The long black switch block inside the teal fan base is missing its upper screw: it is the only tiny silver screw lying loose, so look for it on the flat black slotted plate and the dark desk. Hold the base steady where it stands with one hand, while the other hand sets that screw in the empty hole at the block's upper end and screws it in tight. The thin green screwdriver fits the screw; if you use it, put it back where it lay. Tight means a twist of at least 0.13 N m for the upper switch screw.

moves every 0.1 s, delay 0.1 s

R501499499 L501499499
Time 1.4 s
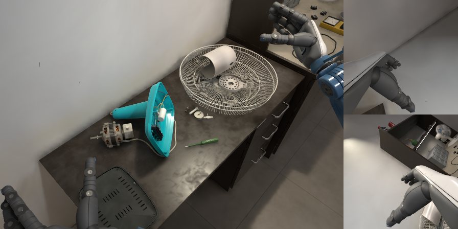C548 R582618450409485538540487591136t521485675i530648677m506649678r482650673l460647646e689709351 L439634317454491588588503547136t521515675i530352677m506351678r482350673l460353646e554713216

Li499500500m500502500
Li497500500m500527498r500515502l500503502
L500499499i494500500m501563479r501559491l502531509
R500499499 Li493500499m502577446r502584458l509576494
Lm503556439r503571424l511587454
Lm502524456r501533433l506555432
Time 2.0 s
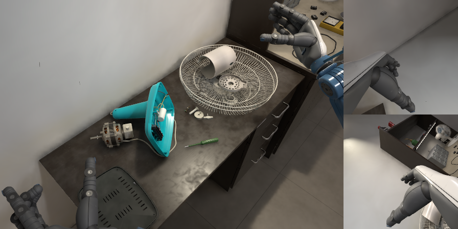C548 R582618450409485538540487591136t521485675i530648677m506649678r482650673l460647646e689709351 L439634317454491588588503547104t521516675i523354677m507427640r484426647l466411650e554713216

Lm501505483r501506465l502516451
Lm500502491r501500492l499498479
Lm500500493r501500498l501498495
Ri499500500m500497500 Lm500500495l501499496
Ri497500500m500473498r500485502l500497502
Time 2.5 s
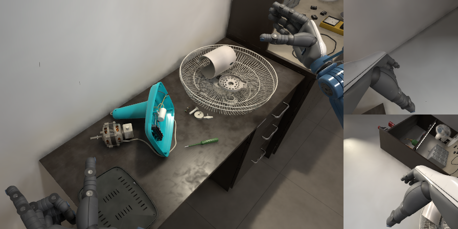C548 R582618450409485538540487591136t521485675i530648677m506649678r482650673l460647646e689709351 L439634317454491588588503547097t521516675i522357678m509438606r486443595l469445587e554713216

Ri494500500m501438479r501441491l502469509 Lr500500499
Ri493500499m502423446r502416458l509424494 Ll500500499
Rm503444439r503429424l511413454
Rm502476456r501467433l506445432
Rm501495483r501494465l502484451
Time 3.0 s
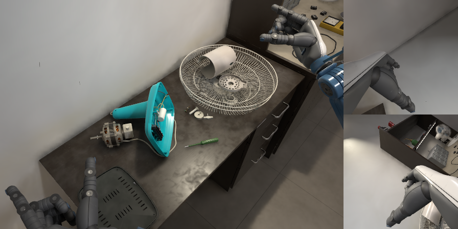C548 R582618450409485538540487591100t521484675i523644678m507567629r484563631l468570639e689709351 L439634317454491588588503547097t521516675i522357678m509438606r486443594l469445585e554713216

Rm500498491l499502479
Ri499501500m500500493r501500497l501501494 Li499499500
R498502494501498498500t500503501i499498500m500500495r501500498l501501495 L501502500497502503500t500497501i499502500
R495508487501494496500t500507501i500494500 L503507502492505508500t500493501i500506500
R492512482502492494500t500510501i500491500 L504510504488507511500t500490501i500509500
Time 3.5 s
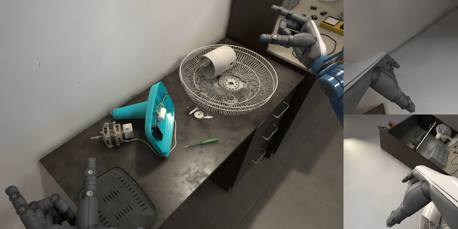C548 R581618450408486537539486591096t521485675i521643678m509562606r486557594l470555586e690708351 L440635317455492589589505546096t521515675i521357678m509438606r486443594l469445585e553712214

R492512480502492494500t500511501i500491500 L504510504487507512500t500489501i500509500
R491512481502492493500t500510500i500490500 L504510504488507513500t500490500i500509500e476482458
R491513482502491493500t500510500i500490500 L504511505488508512500t500490500i500510500e475480458
R491513482502491493500t500511500i500489500 L504510505487508512500t500489500i500511500e474478462
R491513481501491493500t500511500i500490500 L504509505487508512500t500489500i500511500e473476465
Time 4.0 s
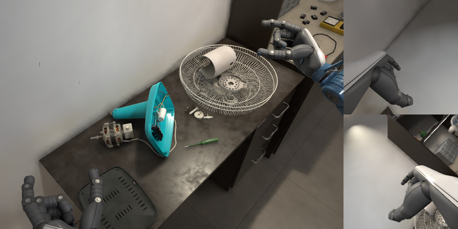C548 R576627438402497521521479595069t522503677i521626678m509562606r486557594l470555584e709700354 L442642320468506595589535528070t522497677i521374678m509438606r486443594l469445585e541702189

R491512481501491493500t500511500i500489500 L504510505488508512500t500489500i500511500e472474467
R491513482502491493500t500510500i500489494 L504509505488507512500t500490500i500511494
R491513482502491493500t500509499i500489488e527477518 L504510505487507512500t500491499i500505499
R491513482502491493500t500509494i501490483e525476520 L505509505487508512500t500491494i500504494
R491512482502491494500t500510486i502491484e522476521 L505509506487508512500t500495498i500504498m500500499l501500499
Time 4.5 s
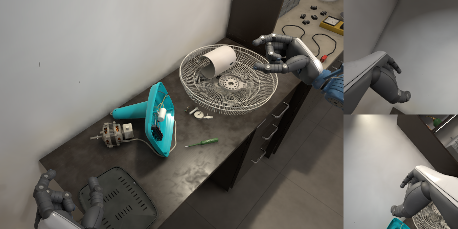C548 R570635428401509506503474597044t522519676i522606669m509562606r486557594l470555584e722690362 L444649324478523595581559505046t522481676i521389675m509438606r486443594l469445585e527688173

R491513482502491493500t501509483i502491490e519477522 L504510506487507512500t500489500i501515494m500500496r500499497l501499497
R491512482502491493500t500503491i502491496e517476523 L504509506488507512500t500502503i500499498m501500500r500499500l501500500
R491512482502491493500t500504492i501490500e515475525 L505509506487508512500t500501498m500500501r500500501l500500501
R490513483501492493500t501506494i501489500e512475526 L505509506487508512500t501500496i500496500
R490513483501491493500t502509494i501495500e510475528 L505509506487508511500t500488499i501510498m500500497r500500497l500500497
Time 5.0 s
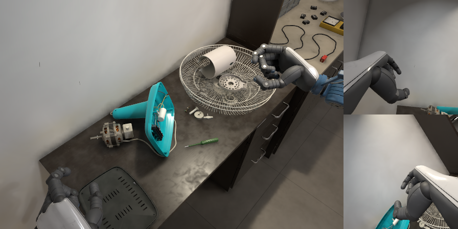C548 R565643417403521491485471595025t522530659i524592657m509562605r486557594l470555584e730678373 L447655327483541590565573478040t522477674i522392670m509438605r486443594l470444585e511670163

R489512483502491493500t502510498i501495500e507475529 L505509507487508511500t500503501i500499500m500500501r500500501l501500500
R489512483502491493500t501508500e505474530 L505509507487508512500t499503497m500500501r500500501
R489512483502491493500t501508500e502474531 L506509507488508512500t500502501i500498500m500500501r500500501l501500500
R489513483502491493500t500498499i500499499e499475532 L506510507488509511500t500490500i501509499m500500495r500500496l500500496
R489512485502492494500t500503498i500494497m500500498r500501498l500500499e497477530 L505509507488509509500t499501497i500498500m500500501r499500500l500500501
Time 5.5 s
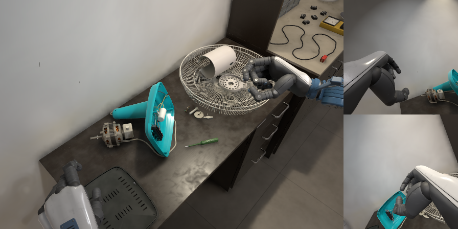C548 R559650408408532478468471590010t524542655i526586657m509562605r486557594l470555584e732669384 L449662331485556581546577455038t522475672i522393670m509438605r486443594l470444584e498653161

R490510488502493494500t500499500i499500500m500501500r500501500l501500500e495479527 L504508505490508508500i499494501m500500502r500500501l500500502
R492509489501494495500t500505501m500500501r500500501e494481525 L504507505491507507500
R493507490501495496500t500503500i500499500m500500501r500500501e494485521 L504506504492506506500t500503499r500500501
R495505493501495497500t500508497i501493496m500500497r500500497l500501497e494488517 L503503503494505504500
R496503494501496497500t500502500i500501500m500501500r499500500l499500500e494490514 L503503503495505503500
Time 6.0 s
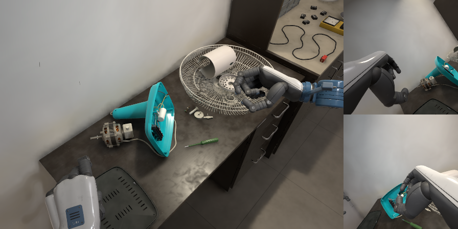C548 R554657401415541468455473585007t524545655i525585657m509562605r486557594l470555584e729660396 L451667334486569571527572436039t521475669i521391671m509438606r486443594l470444585e485634163

R496503494501497497500t500501501m500500501r500500501l500500501 L503504503495505503500
R495504494501497497500i499504502r500500502 L502503503496505503500
R496505494500497498500m500500501 L503503503496504503500
R497504495500497498500 L503503503496504502500
R497503496501497498500 L502502502496504502500
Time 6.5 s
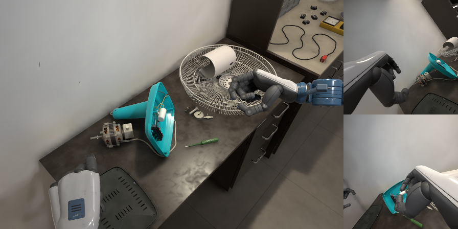C548 R551660397419546464449474582004t524548655i525585656m509562605r486557594l470555585e727657401 L451671336488574566518567428040t521476669i521391671m509438606r486443594l470444585e479625167

R497502496501497498500 L502502501497503502500
R497502496501498498500 L502503501497503502500
R497502495500498498500 L503503502497504502500
R497503495500498498500 L502502502497504502500
R498503496501497498500 L502503502496503501500
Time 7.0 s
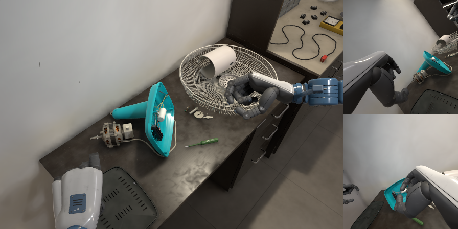C548 R549663395422549460444475579005t524548655i525585656m509562605r486557594l470555585e724654405 L452673337489577562510563423040t521476669i521391671m509438606r486443594l470444585e475618170

R498503496 L502503502496503501500
R497503496500498499500 L502503503497504502500
R497504496500498498500 L502503503497504502500
R497503496501497498500 L502503502497504501500
R497503496501498498500 L502502502497503501500
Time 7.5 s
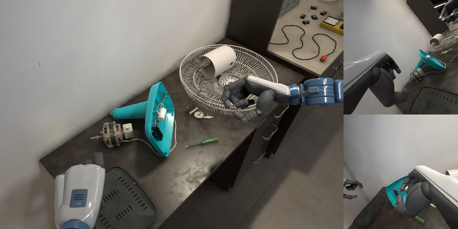C548 R547665392426552458440476576005t524548655i525585656m509562605r486557594l470555585e721653408 L453675339491581558503559419040t521476669i521391671m509438606r486443594l470444585e471610175

R497502497501498498500 L502503502496503501500
R497503496500498498500 L502503503496504501500
R497503496500497498500 L502503504496505502500
R495505494501496498500 L502506504495506502500
R494505493501496497500e488495511 L502506505494506502500
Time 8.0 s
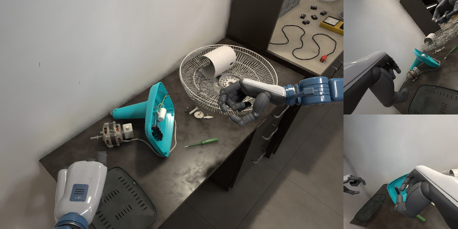C548 R545668390430555455436478573005t524548655i525585656m509562605r486557594l470555585e718652412 L453677340493584554496554416040t521476669i521391671m509438606r486443594l470444585e467602181

R494506493501496497500e487496511 L502506506494506502500
R492507492501496496500e484497512 L503507507493508502500e489477530
R489510489501494495500e478499514 L503511509490511502500e488472540
R485512486502492494500 L504513512488514503500e487467550
R484515486502491493500 L504514513488514504500e489466556
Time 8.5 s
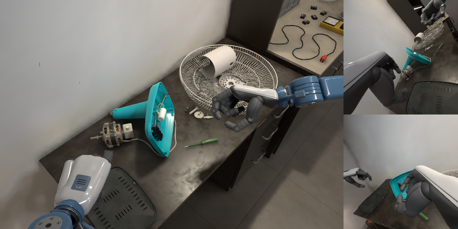C548 R540673385439561449427482566005t524548655i525585656m509562605r486557594l470555585e707650419 L454683344498591542479541411040t521476669i521391671m509438606r486443594l470444585e460586199

R484514486502491493500 L504513513488514504500e492469556
R485514486502492493500 L504513512487514504500e494480554
R485513484502492493500 L505514512487514504500e495491553
R484514485502492493500 L505515512488514504500e496499550
R484513485502491494500 L505517512488514503500e497506548
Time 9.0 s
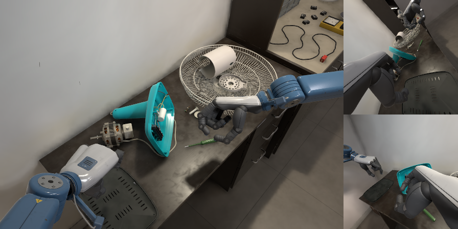C548 R533681377454569444417489554005t524548655i525585656m509562605r486557594l470555585e694651424 L456691349500597523456521413040t521476669i521391671m509438606r486443594l470444585e457577220

R484514485502491494500 L506520511488514503500e498513546
R484514485502492493500 L507525511488514504500e499519546
R483513485502492493500 L507532510489514504500e500527545
R486511487502493495500 L506531507491512503500e501528538
R493506492501496497500 L504518502495507502500e501518522
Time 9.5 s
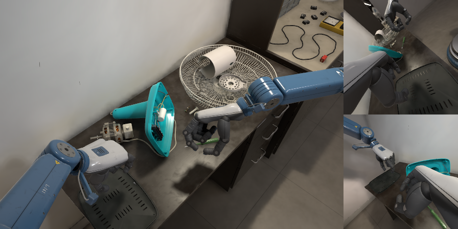C548 R525690369473575440408498539005t524548655i525585656m509562605r486557594l470555585e676653427 L458705354498600501433499426040t521476669i521391671m509438606r486443594l470444585e456584243

Le500508508
hold
hold
hold
L505505500500499500500e500509501
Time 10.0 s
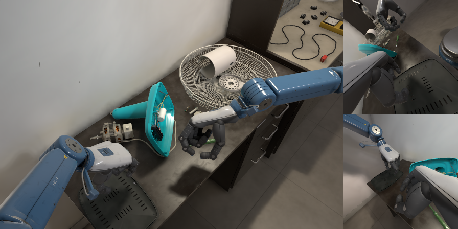C548 R523692367477577440407500536005t524548655i525585656m509562605r486557594l470556585e672653427 L459709354497600496429495430040t521476669i521391671m509438606r486443594l470444585e456588248

L511509498500498500500e499514498
L514512497500497500500e499514497
L512509498
L509511498500499500500
L503510499
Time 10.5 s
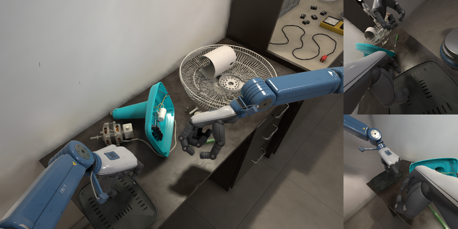C548 R523692367477577440407500536005t524548655i525585656m509562605r486557594l470555585e672654428 L464715354497600496431495428040t521476669i521391671m509438606r486443594l470444585e456593247

L500506499
hold
hold
hold
hold
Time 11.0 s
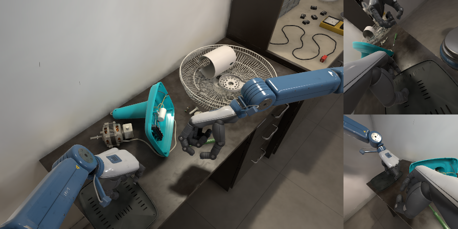C548 R523692367477577440407500536005t524548655i525585656m509562605r486557594l470555585e672654428 L464717354497600496431495428040t521476669i521391671m509438606r486443594l470444585e456594247

hold
L501498499
L502498499
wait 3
L500501500
L500503501
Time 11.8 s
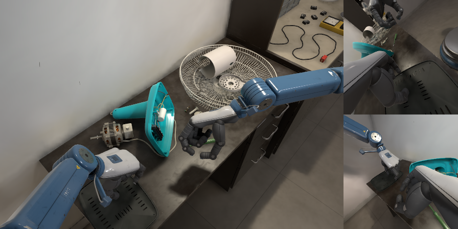C548 R523692367477577440407500536005t524548655i525585656m509562605r486557594l470555585e672654428 L464717354497600496431495428040t521476669i521391671m509438606r486443594l470444585e456594247

L500503500
L500502500
L500501499
L500500498
Ri501500500m499500500 L499499496
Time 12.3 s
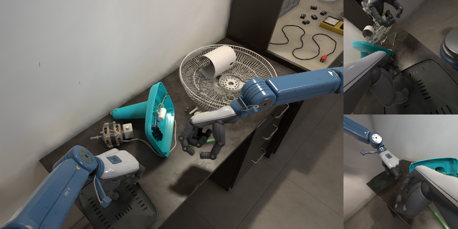C548 R523692367477577440407500536005t524548655i525585656m509562605r486557594l470555585e672654428 L464719354497600496431495428040t521476669i521391671m509438606r486443594l470444585e456595247

L498498496
Ri499500500m500500501 L497498495
Ri499500500m501500500 L496499494
L495499493
L495499493
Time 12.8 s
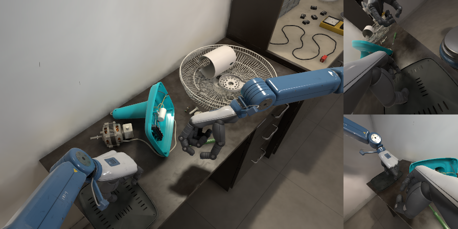C548 R523692367477577440407500536005t524548655i525586657m509562606r486557594l470556585e672654428 L462719352497600496431495428040t521476669i521391671m509438606r486443594l470444585e455595245

L494499492
L494499492
L494498492
L494498492
L494499491
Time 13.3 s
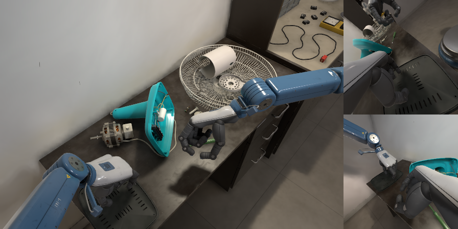C548 R523692367477577440407500536005t524548655i525586657m509562605r486557594l470555585e672654428 L459719348497600496431495428040t521476669i521391671m509438606r486443594l470444585e455595242

L494499491
L494499492
L495499493
L496499494
L496499495
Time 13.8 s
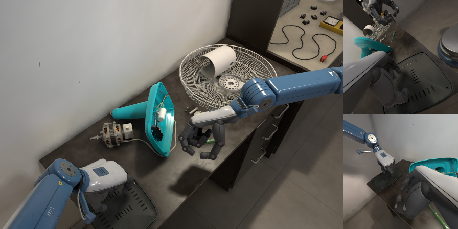C548 R523692367477577440407500536005t524548655i525586657m509562605r486557594l470555585e672654428 L456719344497600496431495428040t521476669i521391671m509438606r486443594l470444585e455596238

L497498497
L499498498
hold
L501499499
hold
hold
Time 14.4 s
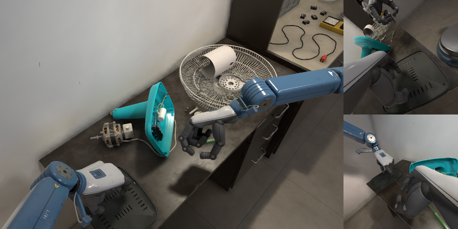C548 R523692367477577440407500536005t524548655i525586657m509562605r486557594l470555585e672654428 L454719342497600496431495428040t521476669i521391671m509438606r486443594l470444585e455596237

L501501500
L501503500
L501503499
L501502499
hold
hold
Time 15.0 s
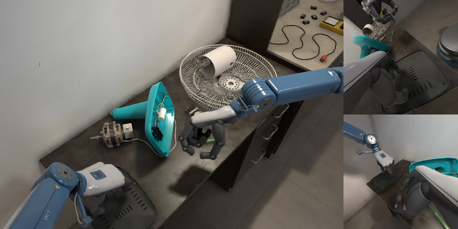C548 R523692367477577440407500536005t524548655i525586657m509562605r486557594l470555585e672654428 L454721342497600496431495428040t521476669i521391671m509438606r486443594l470444585e455597237

L501499500
hold
hold
L501500499
L501501499
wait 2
L505493503
L509486507
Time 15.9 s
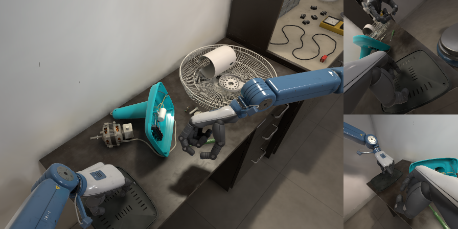C548 R523692367477577440407500536005t524548655i525586657m509562605r486557594l470555585e672654428 L454721342497600496431495428040t521476669i521391670m509438606r486443594l470444585e455598237

L512487513
L514493516
L516497517
L516498517
L514501514
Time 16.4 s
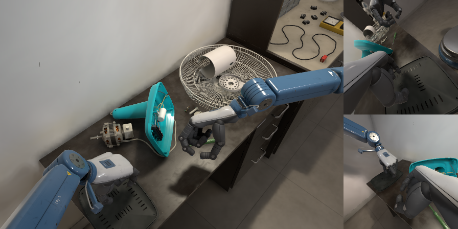C548 R523692367477577440407500536005t524548655i525586657m509562605r486557594l470555585e672654428 L461717351497600496431495428040t521476669i521391671m509438606r486443594l470444585e455594244

L511504511
L506503505
hold
hold
hold
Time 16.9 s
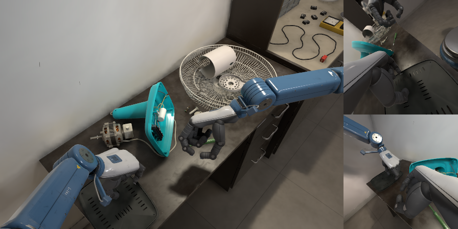C548 R523692367477577440407500536005t524548655i525586657m509562605r486557594l470555585e672654428 L464718354497600496431495428040t521476669i521391671m509438606r486443594l470444585e456595247

L500500500
L499502501
L499503500
L500502499
L500501499
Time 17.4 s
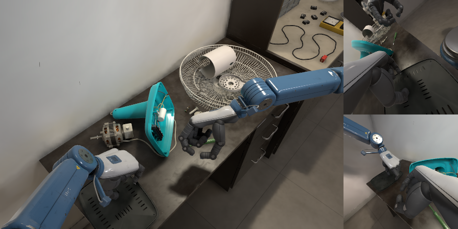C548 R523692367477577440407500536005t524548655i525586657m509562605r486557594l470555585e672654428 L464720355497600496431495428040t521476669i521391670m509438606r486443594l470444585e456596248

L499501498
L499501497
L498500497
L498499496
L497499495
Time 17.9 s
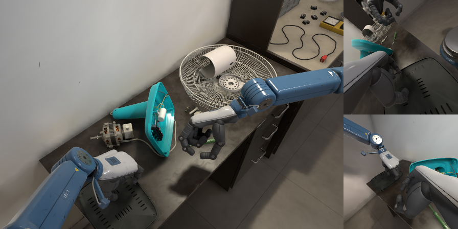C548 R523692367477577440407500536005t524548655i525586657m509562605r486557594l470555585e672654428 L463720354497600496431495428040t521476669i521391670m509438606r486443594l470444585e455597247

L496499494
L495499494
L495499493
L495499492
L495499492
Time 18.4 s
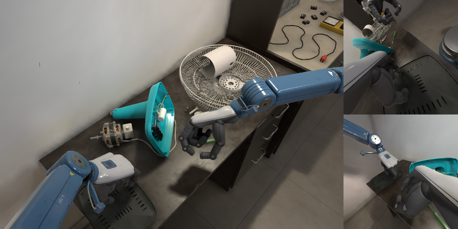C548 R523692367477577440407500536005t524548655i525586657m509562605r486557594l470555585e672654428 L460720350497600496431495428040t521476669i521391671m509438606r486443594l470444585e455597244

L494499492
L494499492
L494499492
L494499492
L495499492
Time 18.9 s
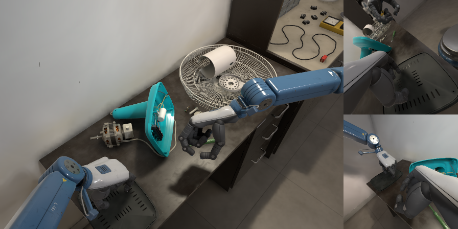C548 R523692367477577440407500536005t524548655i525586657m509562605r486557594l470555585e672654428 L456720346497600496431495428040t521476669i521391671m509438606r486443594l470444585e455597240

L495499493
L496499493
L496499494
L497499496
L499498498
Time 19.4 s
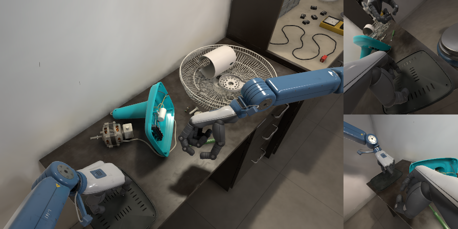C548 R523692367477577440407500536005t524548655i525586657m509562605r486557594l470555585e672654428 L454720343497600496431495428040t521476669i521391671m509438606r486443594l470444585e455598238

hold
hold
hold
L503499501
L505499501
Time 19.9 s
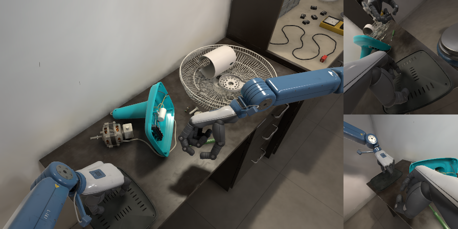C548 R523692367477577440407500536005t524548655i525586657m509562605r486557594l470555585e672654428 L454720343497600496431495428040t521476669i521391671m509438606r486443594l470444585e455598238

L507499500
L507499498
L504499496
L500499496
L498499496
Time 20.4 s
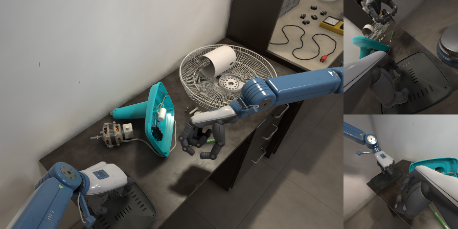C548 R523692367477577440407500536005t524548655i525586657m509562605r486557594l470555585e672654428 L456720342497600496431495428040t521476669i521391671m509438606r486443594l470444585e455597237

L497499495
L497499495
L497499496
L498499497
L499499498
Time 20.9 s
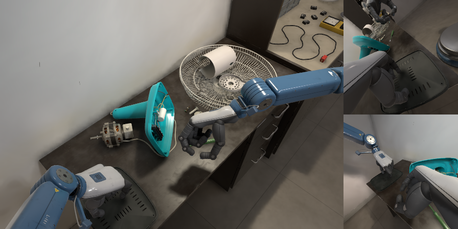C548 R523692367477577440407500536005t524548655i525586657m509562605r486557594l470555585e672654428 L454721340497600496431495428040t521476669i521391671m509438606r486443594l470444585e455598235

L500498498
L500498499
hold
hold
hold
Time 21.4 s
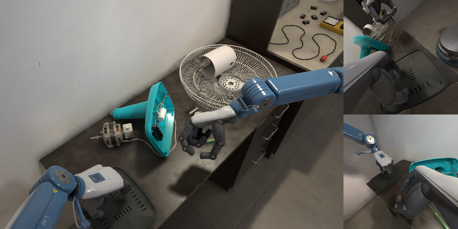C548 R523692367477577440407500536005t524548655i525586657m509562605r486557594l470556585e672654428 L453720340497600496431495428040t521476669i521391671m509438606r486443594l470444585e455597235

L502498500e500498506
L503493501e500498504
L502473501501499500500e500495491
L500457497502498500500e500489480
L497453495505493499500e501487469
L497462493509489497500
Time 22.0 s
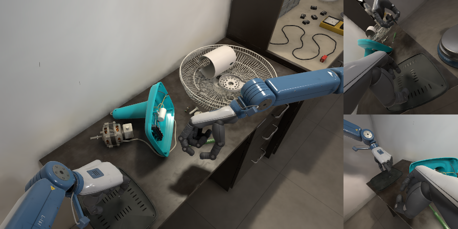C548 R523692367477576440407500536005t524548655i525586657m509562605r486557594l470555585e672654428 L453708340497600498433497426040t521476669i521391671m509438606r486443594l470444585e455592226

L498475491511487496500
L497481492512486496500
L497482493513485496500
L498482492513486496500
L499483492512486497500
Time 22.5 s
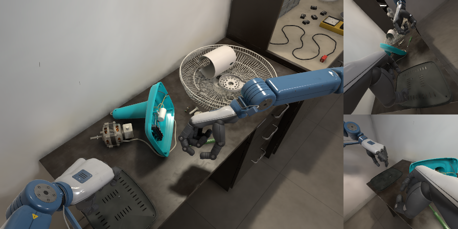C548 R523692367477577440407500536005t524548655i525586657m509562605r486557594l470555585e672654428 L452696338500599517452515414040t521476669i521391671m509438606r486443594l470444585e458593207

L499483492512486497500
L499483493512486496500
L499483492513486496500
L499483493513486497500
L500484493512486497500
